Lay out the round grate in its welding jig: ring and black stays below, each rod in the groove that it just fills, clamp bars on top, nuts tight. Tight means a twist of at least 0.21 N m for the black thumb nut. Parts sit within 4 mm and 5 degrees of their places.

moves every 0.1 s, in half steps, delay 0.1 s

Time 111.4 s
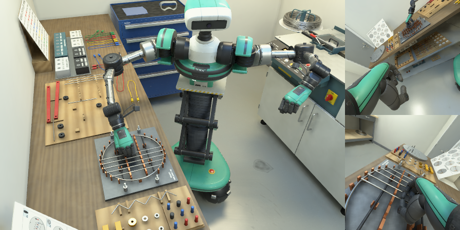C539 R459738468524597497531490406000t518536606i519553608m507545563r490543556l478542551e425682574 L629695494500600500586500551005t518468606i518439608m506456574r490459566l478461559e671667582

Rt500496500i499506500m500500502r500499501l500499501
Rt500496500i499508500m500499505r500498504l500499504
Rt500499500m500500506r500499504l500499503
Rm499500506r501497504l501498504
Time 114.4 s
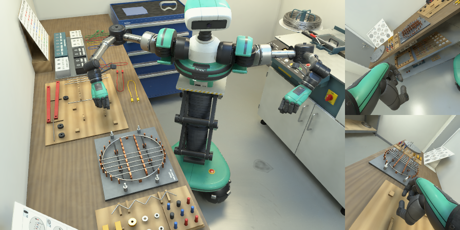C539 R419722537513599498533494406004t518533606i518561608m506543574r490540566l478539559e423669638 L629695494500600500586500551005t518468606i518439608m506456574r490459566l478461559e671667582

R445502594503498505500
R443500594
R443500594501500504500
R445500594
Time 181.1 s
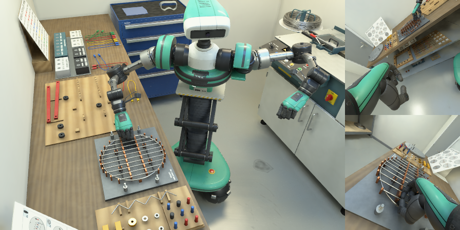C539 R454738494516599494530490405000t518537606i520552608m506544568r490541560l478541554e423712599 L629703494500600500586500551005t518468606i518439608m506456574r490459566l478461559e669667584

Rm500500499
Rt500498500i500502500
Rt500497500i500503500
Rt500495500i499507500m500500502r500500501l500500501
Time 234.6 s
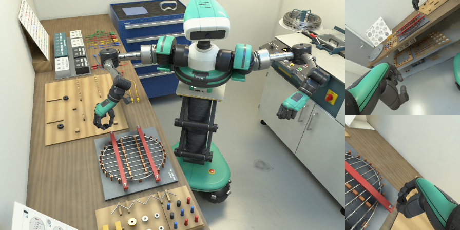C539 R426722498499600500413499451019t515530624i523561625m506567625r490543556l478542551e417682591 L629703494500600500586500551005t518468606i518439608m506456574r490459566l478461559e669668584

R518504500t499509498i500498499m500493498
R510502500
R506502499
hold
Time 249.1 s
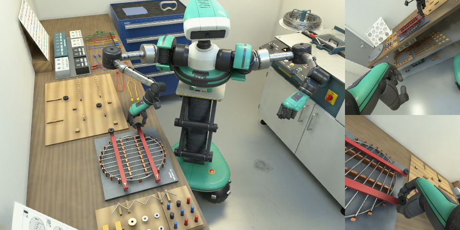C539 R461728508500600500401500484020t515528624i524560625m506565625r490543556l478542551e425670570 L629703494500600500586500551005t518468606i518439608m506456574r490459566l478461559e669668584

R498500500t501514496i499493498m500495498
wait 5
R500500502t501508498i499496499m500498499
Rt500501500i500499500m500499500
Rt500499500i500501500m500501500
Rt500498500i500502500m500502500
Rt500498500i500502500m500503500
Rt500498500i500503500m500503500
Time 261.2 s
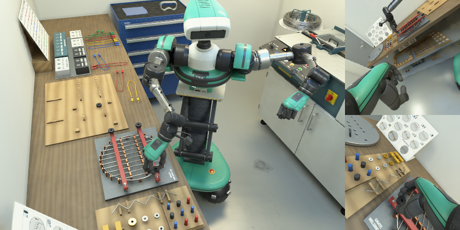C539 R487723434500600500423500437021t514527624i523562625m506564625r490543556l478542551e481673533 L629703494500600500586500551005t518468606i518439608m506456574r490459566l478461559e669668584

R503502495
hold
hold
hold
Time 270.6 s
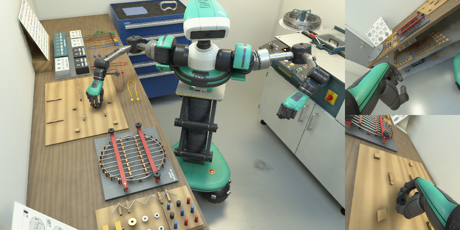C539 R401738562500600500467500406022t515527624i524563625m507565625r490541563l479540557e444694661 L629703494500600500586500551005t518468606i518439608m506456574r490459566l478461559e669668584

Rt502510498i499493499m499494499l500500498
Rr500500497l500500498
R500496500i499494498r500500497l500500498
R500484500m500495498l500501498
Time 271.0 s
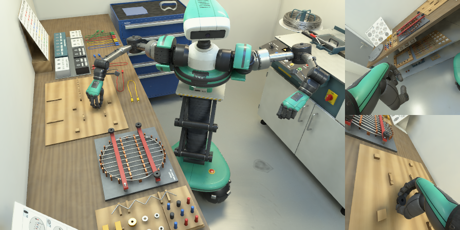C539 R401738562500600499467499406022t515526624i524562626m506565626r491540560l479540555e444694661 L629703494500600500586500551005t518468606i518439608m506456574r490459566l478461559e669668584

R500466500r500501497l500501498
R503438497e490496489
R509416488502498500500l500501498e481492485
R523418462502496500500t501512497r499501499e465488473
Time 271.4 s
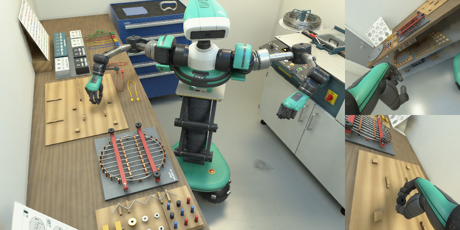C539 R402726561500600500467500406022t515526624i524562625m506565625r491541557l479541552e442693660 L629703494500600500586500551005t518468606i518439608m506456574r490459566l478461559e669668584

R535436436t501514497i499493498m500494498r499501499e449482453
R546464418500496498500t501512497i499494498m500495498
R550484409r500501499
R553496405500496500500
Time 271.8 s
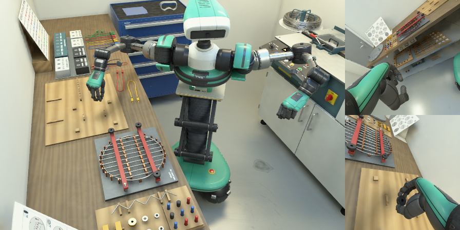C539 R411717545500600501469501405022t514527624i524562625m506565625r490542556l478542551e430689649 L629703494500600500586500551005t518468606i518439608m506456574r490459566l478461559e669668584

R553498405t502512497
R552498407498498500500t502514497m500494498
R553498405498496500500t502515496i499493498m500493497
R553500405t502516496
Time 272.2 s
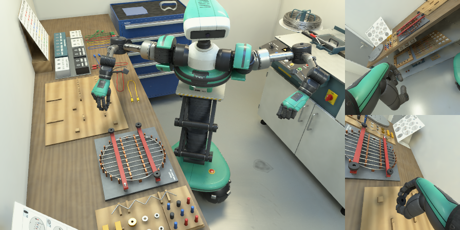C539 R421717527500600501471501404022t514527624i524562625m506565625r490543556l478542551e422684636 L629703494500600500586500551005t518468606i518439608m506456574r490459566l478461559e669668584

R553498405i498492498
R554498408498496501500
R554498408
R552498407500496500500
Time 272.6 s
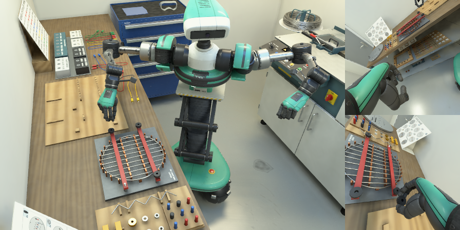C539 R434717504500600500474500403021t514527624i523562626m506565625r490543556l478542551e416679609 L629703494500600500586500551005t518468606i518439608m506456574r490459566l478461559e669668584

R551498405e504480394
R551498405498498500500e514476396
R552496407498496501500
R552496407
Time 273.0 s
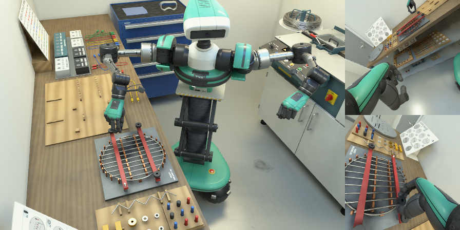C539 R445717484500600501476501403021t514527624i523562626m506565625r490543556l478542551e418674586 L629703494500600500586500551005t518468606i518439608m506456574r490459566l478461559e669667584

R551498405498498500500
R551498405498498500500
R550498407498496501500
R550496407498496501500
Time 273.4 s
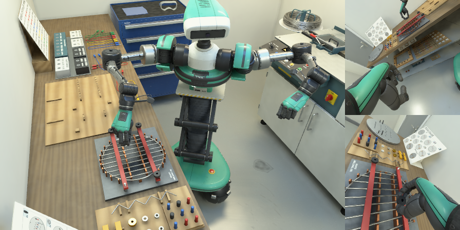C539 R457717464500600501479501402021t514527624i523562626m506565625r490543556l478542551e428673566 L629703494500600500586500551005t518468606i518439608m506456574r490459566l478461559e669667584

R550496407e564494418
R547498412498498500500e569492426
R541498421
R530494441498498501500
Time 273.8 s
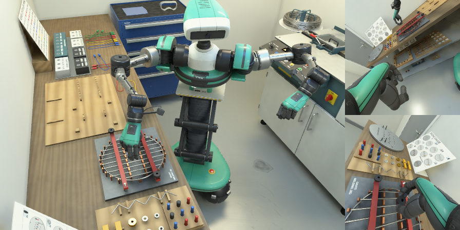C539 R467717447501600501480501402021t514527624i523562626m506565625r490543556l478542551e439672552 L629703494500600500586500551005t518468606i518439608m506456574r490459566l478461559e669668584

R519498463498498501500
R506496481
Rt503513497i499494498m500494498
Rt503511497i499495498m500495498
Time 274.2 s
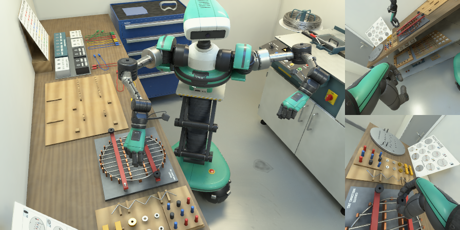C539 R470716440500600501481501402021t514527624i523562626m506565625r490543556l478542551e448672545 L629703494500600500586500551005t518468606i518439608m506456574r490459566l478461559e669668584

hold
hold
Rt501511498
B501501498
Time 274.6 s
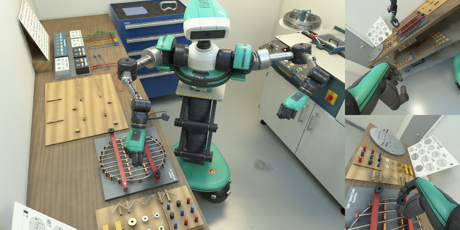C539 R470716440500600500481500402022t516527624i523563625m507565625r490543556l478542551e448672545 L629703494500600500586500551005t518468606i518439608m506456574r490459566l478461559e669668584

B503506491
B506512482
B509518472
B513523463
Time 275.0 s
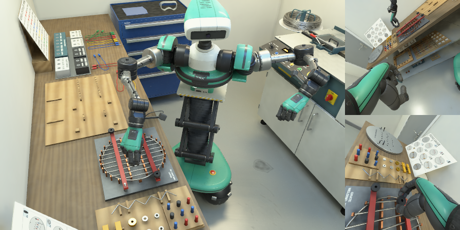C539 R467716441500600500477500403022t516527625i523563625m507565625r490543556l478542551e448672546 L628702489500600499588500548005t518468606i518439608m506456574r490459566l478461559e671668579

B516529454
B519534446
B522539438
B525542432
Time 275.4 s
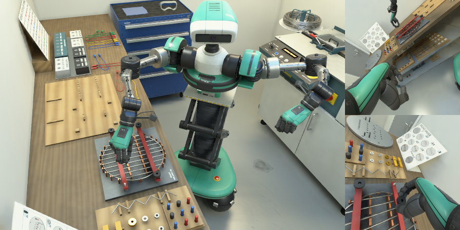C539 R454716443500600500463500407022t516527625i523563625m507565625r490543556l478542551e451672550 L621702468500600499594500534005t518468606i518439608m506456574r490459566l478461559e676668553

B527545427
Rt500511497i500495499 B529548423
R498502500 B530550420
B530550419
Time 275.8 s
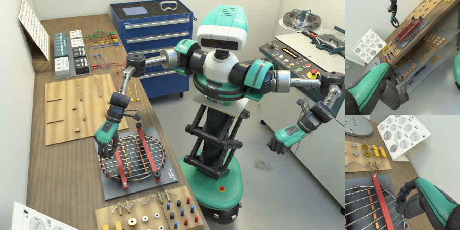C539 R437716451500600500444500417022t515527625i524563625m507565625r490543556l478542551e457672556 L604703438500600500599500513005t518468606i518439608m506456574r490459566l478461559e677668511

B530550418
B530550419
B529549421
B528547424
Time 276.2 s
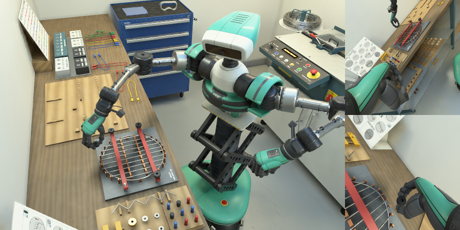C539 R418716465500600500424500435022t515527624i524562626m507565625r490543556l478542551e466672561 L576703408500600500599500486005t518468606i518439608m506456574r490459566l478461559e663668453

B526544428
B524541434
B521537441
B519532448
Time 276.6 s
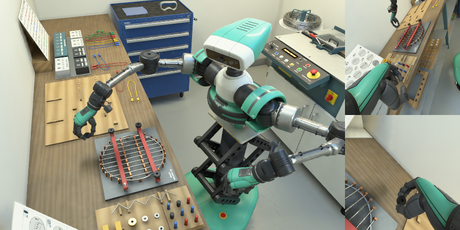C539 R407716479500600500412500452022t515527624i524562626m507565625r490543556l478542551e474672564 L550703391500600500594500466005t518468606i518439608m506456574r490459566l478461559e645668418

B516527456
B512522465
B508516475
B505510485
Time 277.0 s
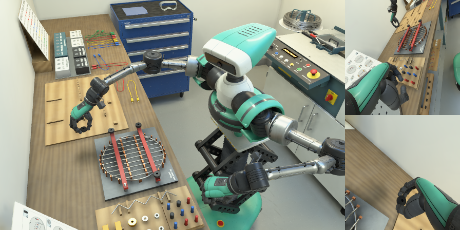C539 R402717487500600500408500461022t515527624i524562626m507565625r490543556l478542551e477672564 L536703385500600500590500457005t518468606i518439608m506456574r490459566l478461559e634668404

hold
hold
R502498500
R511500488
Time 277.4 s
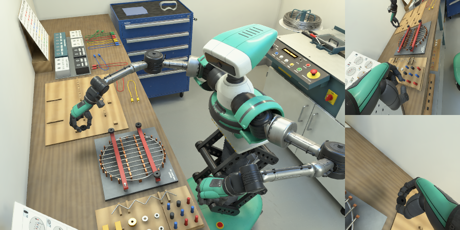C539 R402716488500600500407500463022t515527624i524562626m507565625r490543556l478542551e478672564 L534703384500600500589500455005t518468606i518439608m506456574r490459566l478461559e631668399

R523502470500498500500
R543504446500496500500
R562504426500496500500
R571504416500496500500e503490462
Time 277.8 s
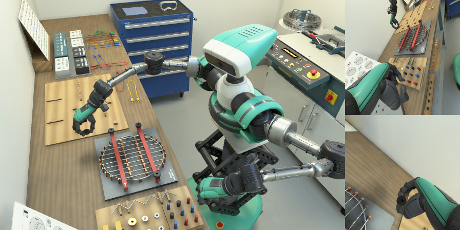C539 R410717478500600500408500461022t515527624i524562626m507565625r490543556l478542551e478672561 L534703384500600500590500455005t518468606i518439608m506456574r490459566l478461559e631668399

R573504414500496500500
R574504412500496500500
R574506412500496500500t502512497i499494498
R574506412500494500500
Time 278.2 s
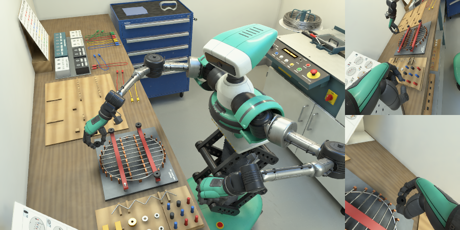C539 R424718461500600500409500458022t515527624i524562626m507565625r490543556l478542551e479671553 L534703384500600500590500455005t518468606i518439608m506456574r490459566l478461559e631668400

R573506414e514494438
R571504414500496500500e520494433
R571504414500494500500e524498430
R571508416e528502431
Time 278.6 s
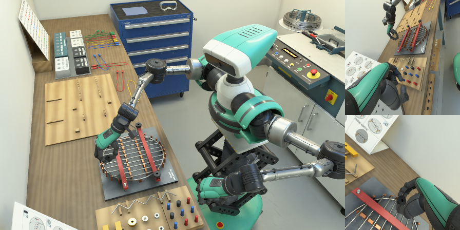C539 R442720440500600500411500455021t515527624i524562625m507565625r490543556l478542551e483671536 L534703384500600500590500455005t518468606i518439608m506456574r490459566l478461559e631668400

R565512423498496500500e528514433
R551514440e523526446
R534512459
R522510474500498502500
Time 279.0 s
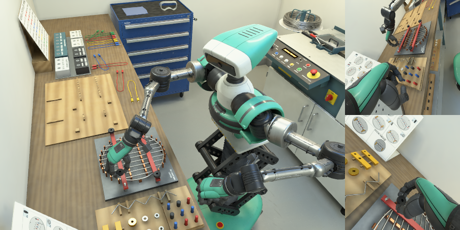C539 R452722428501600500412501453021t515527624i524562625m507565625r490543556l478542551e488674526 L534703384500600500590500455005t518468606i518439608m506456574r490459566l478461559e631668400

R514506485
R508502492
R505502495
hold
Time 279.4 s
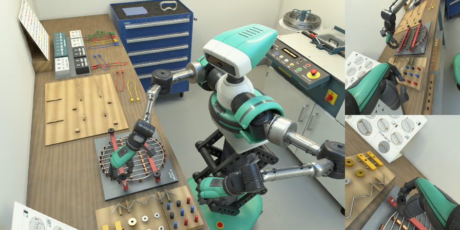C539 R455723425500600500412500452021t515527624i524562625m507565625r490543556l478542551e490675522 L534703384500600500590500455005t518468606i518439608m506456574r490459566l478461559e631668400

hold
R500498500
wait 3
R502500499
R503498495
R506498491
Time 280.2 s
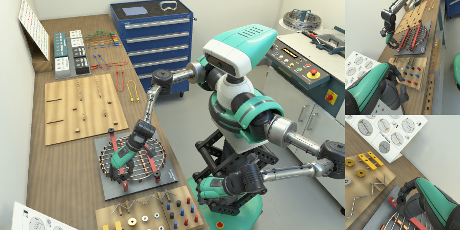C539 R456723424500600500412500452021t515527624i524562625m507565625r490543556l478542551e490675521 L534703384500600500590500455005t518468606i518439608m506456574r490459566l478461559e631668400

R506498491
R506498491
R504500491
R503504495
